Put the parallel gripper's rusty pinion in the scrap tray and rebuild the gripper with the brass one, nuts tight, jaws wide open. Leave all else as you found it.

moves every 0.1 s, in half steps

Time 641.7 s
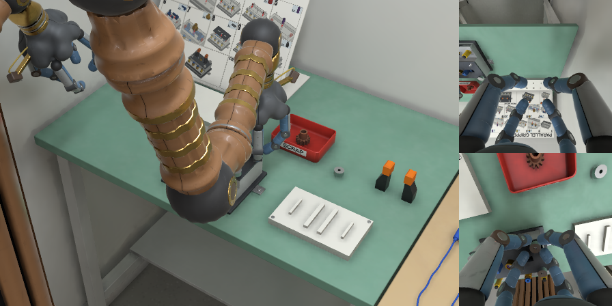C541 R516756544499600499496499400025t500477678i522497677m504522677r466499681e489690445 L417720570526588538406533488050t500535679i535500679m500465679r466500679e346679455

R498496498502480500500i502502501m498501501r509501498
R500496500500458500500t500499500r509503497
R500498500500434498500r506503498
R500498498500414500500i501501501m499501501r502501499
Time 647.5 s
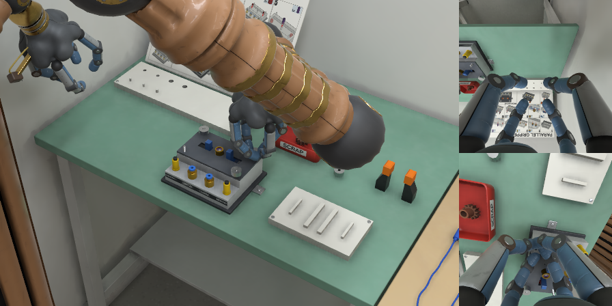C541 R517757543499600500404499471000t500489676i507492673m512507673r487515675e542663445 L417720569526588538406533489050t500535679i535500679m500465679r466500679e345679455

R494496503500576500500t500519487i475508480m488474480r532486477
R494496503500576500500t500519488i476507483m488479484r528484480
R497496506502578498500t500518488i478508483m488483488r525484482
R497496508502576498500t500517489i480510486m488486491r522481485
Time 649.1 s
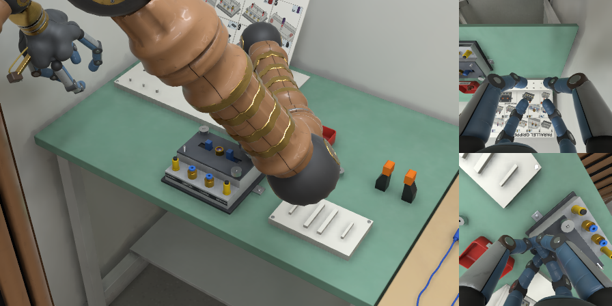C541 R516757543499600500415500553000t500488677i507488674m513500669r498519669e527676440 L417720569526588538406533488050t500535679i535500679m500465679r466500679e346679455

R502500502500512500500t500511493i488512493m487497499r505481498
R502500502500514500500t500511493i488512494m487499500r504481499
R502500502500514498500t500510494i488512494m487500501r502480500
R502500502502510498500i489512495r501480501
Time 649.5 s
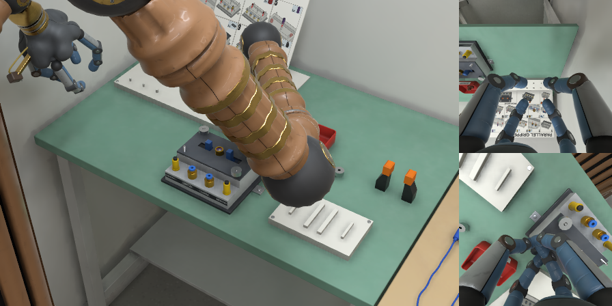C541 R516757543500600499421500561000t500487678i510488674m513499669r499520669e525677440 L417720569526588538406533488050t500535679i535500679m500465679r466500679e346679455

R502500502502506500500t500510495m487501502
R502500504502506500500i490512495m487502502
R502500504500506500500t500509495i490512496r500480502
R502500504500506498500i491512497m487503504r499480503
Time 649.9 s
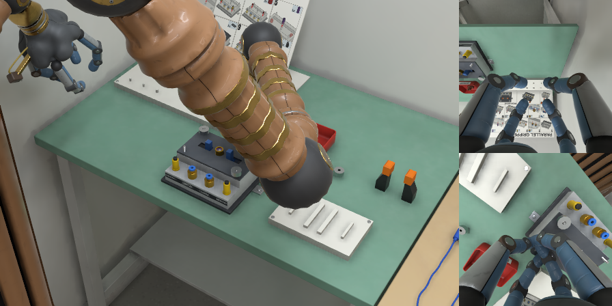C541 R516757543499600499423500563000t500487678i510488675m513499669r499520669e524677440 L417720569526588538406533488050t500535679i535500679m500465679r466500679e346679455

R502500504502506498500t500508496i492512498m487505505r498480504
R502500504502506500500t500507496i493513498m487506505r496480504
R502500504500508500500t500507497i495513499m487508506r495480505
R504500504500508498500t500506497i496513499m487510506r493480506
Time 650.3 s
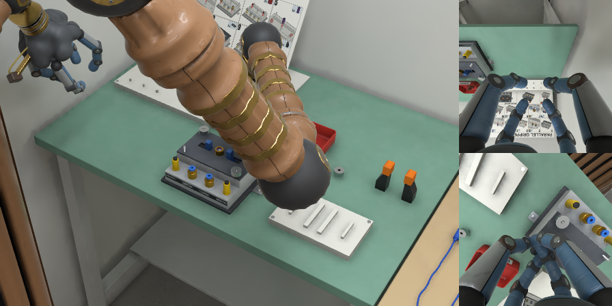C541 R516757542499600499425500567000t500486679i510487676m512498669r499520669e524678440 L417720569526588538406533488050t500535679i535500679m500465679r466500679e346679455

R504500504502506498500t500504498i498513501m488511508r492480507
R504500504502506498500t500503498i499513501m488512508r491480508
R504500504500508500500i500513501m488513508r490480508
R503500506500508500500t500503498m488513509
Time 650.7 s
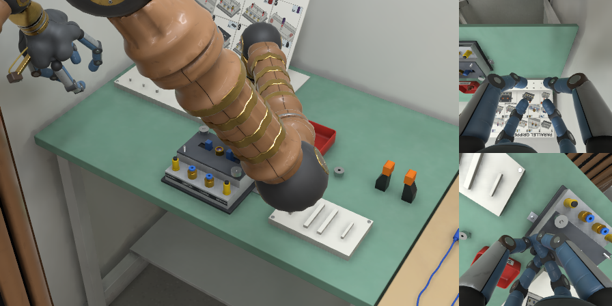C541 R516756542499600499428500569000t500485680i511487677m512498669r499521670e523678440 L417720569526588538406533488050t500535679i535500679m500465679r466500679e346679455

R503500506502506498500i500513501m488514509
R503500506502506498500t500503499r489479509
R498500500500500500500i501513502
hold
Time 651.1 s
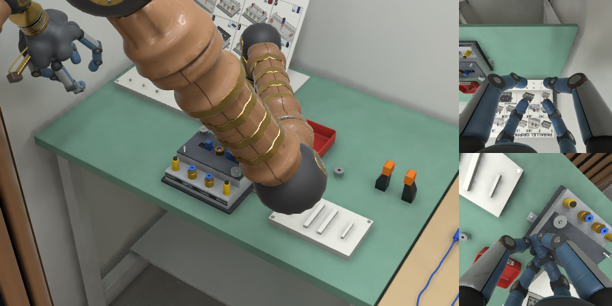C541 R515756542499600500428499570000t500485680i512487677m510498670r498521670e522679439 L417720569526588538406533488050t500535679i535500679m500465679r466500679e346679455

R500500502i500513501
Rt500502498
hold
R498498500500500500500t500501499i502509502m493516510r488481509
Rm492520511r486479510
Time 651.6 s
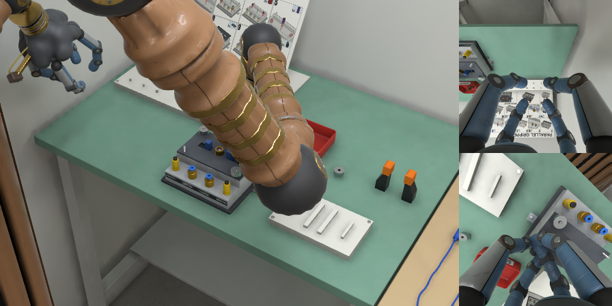C541 R515756542498600500428499569000t500485679i512488677m509499670r496522671e522679438 L417720569526588538406533488050t500535679i535500679m500465679r466500679e346679455

Rm490522511r485476510
Rm489525513r483473511
Rm487529513r481470511
Rt500496499i506508500m486538513r474467511
R500500504t500490500i511508501m485548513r466464511
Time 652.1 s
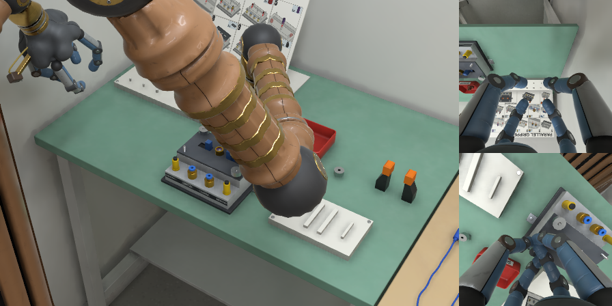C541 R515756541498600500428499569000t500484679i514489678m507500671r494523671e522679438 L417720569526588538406533489050t500535679i535500679m500465679r466500679e346679455

Rt500491500m487552513r462460511
Ri507507501m486556514r461457511
Ri503504500m496513502r466464507
Ri501503500m504485497r484478503
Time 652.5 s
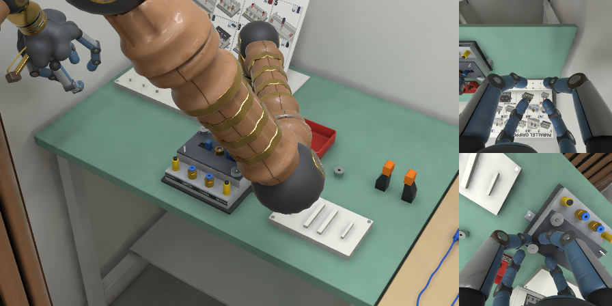C541 R514755543498600501428498569055t500476679i524499679m494551683r458485681e522679438 L416721570527588538406533488050t500535679i535500679m500465679r466500679e346679455

Rm506475496r512507499
Rm505478496r520515498
R498502496r517513498
R500498502498500498500m501494499r509510498
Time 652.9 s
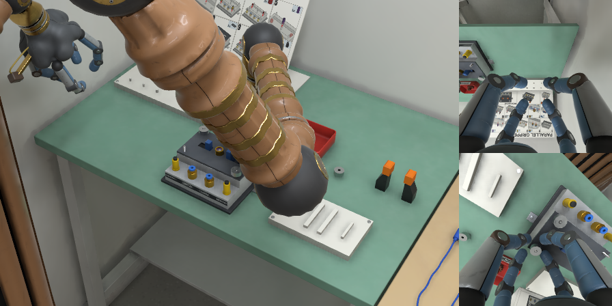C541 R516756542498600500429498570033t500475679i525500679m499528679r469493680e522679438 L418720569526588538406533488050t500535679i535500679m500465679r466500679e346679455

R500494504
R500492502
R498494498500486500500
R498498498500468500500
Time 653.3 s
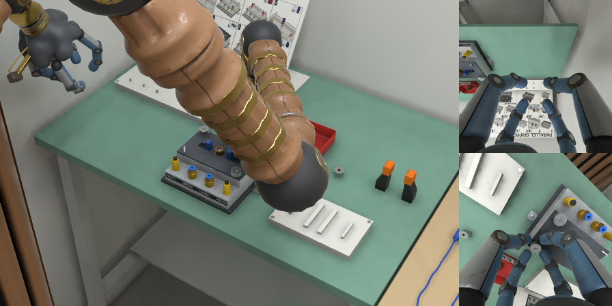C541 R515755543499600499426499567030t500475679i525500679m500525679r475500679e523678439 L417720570526588538406533488050t500535679i535500679m500465679r466500679e346679455

R500498498500444500500
R498498498500422500500
R498498498500410500500
R498498498500406500500
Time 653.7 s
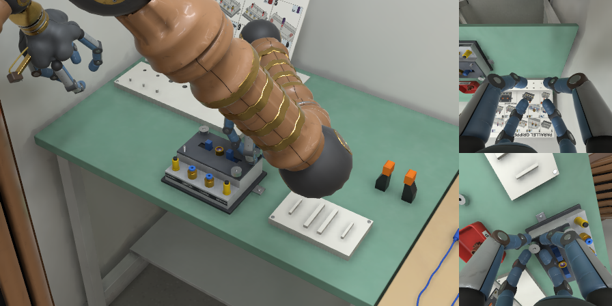C541 R515755542500600499404500527029t500475679i525500679m500525679r474499679e533672441 L417720569526588538406533488050t500535679i535500679m500465679r466500679e345679455

R498498498500406500500
R496498498500406502500
R498498498500408502500r502501499e550448525
R498498498500408502500
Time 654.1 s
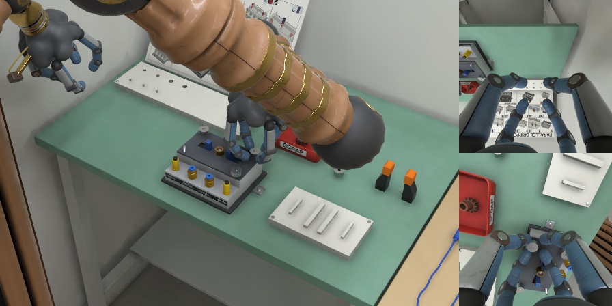C541 R515755542500600499410500457029t500475679i525500679m500524679r474499679e544661446 L417720569526588538406533488050t500535679i535500679m500465679r466500679e345679455

R498498498500406502500r503501499
R500496498500406502500r501500500
R498496500500420500500
R498498500500440500500t500501499
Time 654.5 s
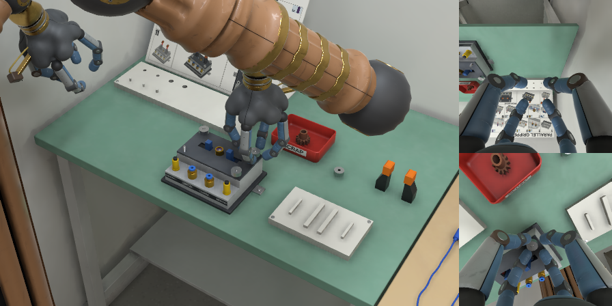C541 R516755542501600499460499408030t500474680i525500679m500524679r476500679e551651452 L417720569526588538406533488050t500535679i535500679m500465679r466500679e345679455

R496500498500462502500
R498502498
R498504498
R498504498
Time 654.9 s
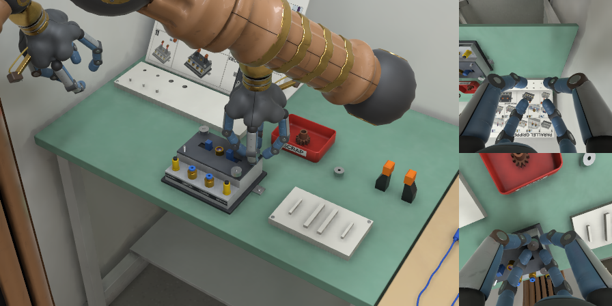C541 R515756543501600499482499402030t500475679i525500679m500524679r476500679e553648453 L417720569526588538406533488050t500535679i535500679m500465679r466500679e345679455

hold
R498502498
Rt500502499
hold
R498500498t500501500i499500500m500499500r501500500
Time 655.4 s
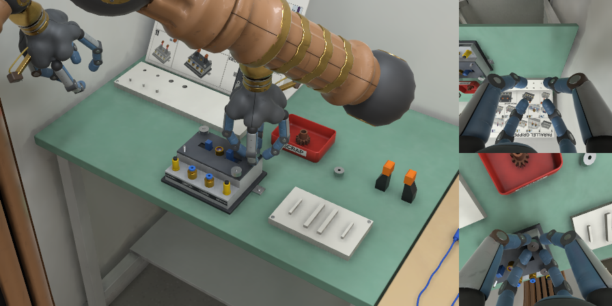C541 R516756543501600499481499402030t500475679i525500679m500524679r476500679e552649453 L417720569526588538406533488050t500535679i535500679m500465679r466500679e345679455

Rt500506500i494500500m500494500r506500500
Rt500511500i489500500m500489500r511500500
Rt500505498i493500497m500493497r507500497
Rt500516492i479500488m500479488r522500488
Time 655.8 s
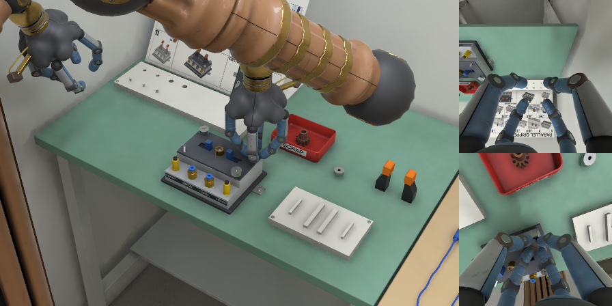C541 R515756543501600499481499402017t500479679i517500678m500516678r483500678e552649453 L417720569526588538406533488050t500535679i535500679m500465679r466500679e345679455

Rt500524484i468500477m500469477r533500477
Rt500528482i465500475m500467476r535500475
Ri467498476
hold
Ri469495477m501469477
hold
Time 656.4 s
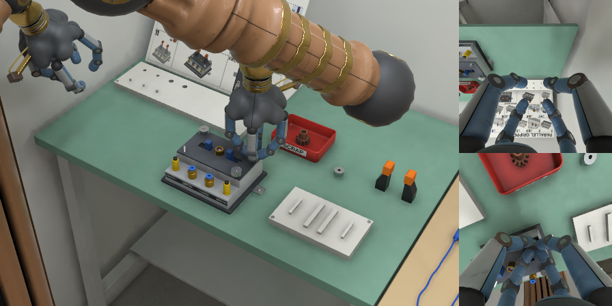C541 R515756543501600499481500402013t500480679i513503676m499513676r485500677e552649453 L417720569526588538406533488050t500535679i535500679m500465679r466500679e345679455

R498496498500508500500
R498496498500524500500
R498496498500544500500i469494477
R498496498500564500500
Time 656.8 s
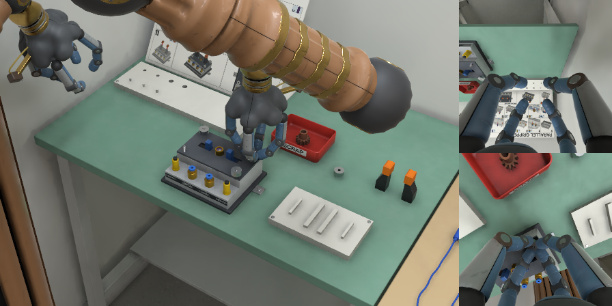C541 R515756543500600500469500405013t500480679i514501676m501513676r485502677e551652451 L417720570526588538406533488050t500535679i535500679m500465679r466500679e345679455

R500496496498574498500i467496476m498470478r532496477
R502496496498576498500
R500496498500576500500t500529481i469502477m495471479r532490477
R500496500500576500500i471505478m494472479r532487476
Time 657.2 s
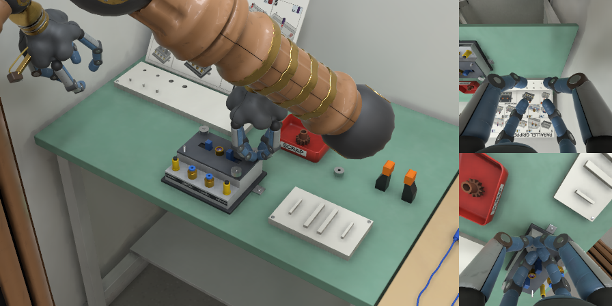C541 R515757542500600499419499441010t500481678i511494675m505511675r487509676e544660446 L417720569526588538406533488050t500535679i535500679m500465679r466500679e345679455

R500496500500576500500i472507479m492473479r531483476
R498498504500576500500t500522485i476506481m496475480r532487475
R499498506500576498500i477504482m495476481r530486477
R499498508502574498500i477506481
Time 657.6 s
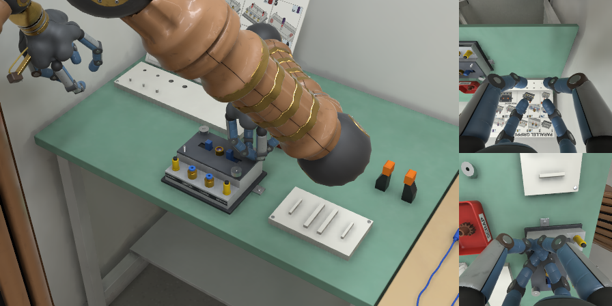C541 R515757541499600498400499496000t500488675i506494672m507504671r496515671e536669442 L417720569526588538406533489050t500535679i535500679m500465679r466500679e346679455

R499496508502574498500r523485482
R501496508500576498500i475506480
R503498506500578498500t500496502i506506504m491509506r491484506
R507498509502578498500t500506497i492506496m491496499r505485499e458526494
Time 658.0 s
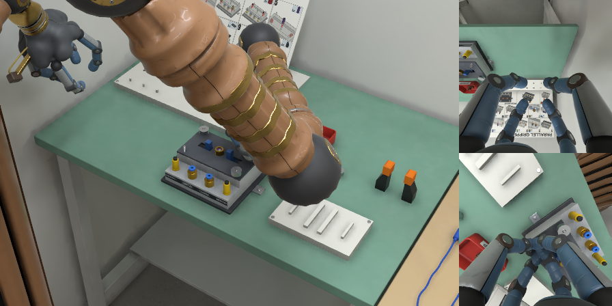C541 R514757541498600498414499550000t500486676i508493673m510503670r499515670e526677440 L417720569526588538406533488050t500535679i535500679m500465679r466500679e346679455

R511496507502576496500t500516489i478507484m490484488r516485488
R514496505500576496500t500523484i471507477m489476481r522485482
R514496503500578496500t500522485i472507478
R516494501500578496500r520486484
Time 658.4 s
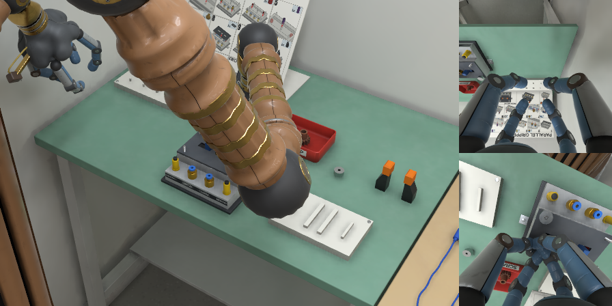C541 R513757542497600499455500589000t500486676i508493673m513503670r502513669e515683439 L417720570526588538406533488050t500535679i535500679m500465679r466500679e346679455

R518494502502578496500i472507478
R520494500502578496500t500494503i506507505m486511509r484487510e464516499
R522494498500578496500t500502499i497507499m485503503r495488504
R524494496500578496500t500513492i483507489m485488493r507488495
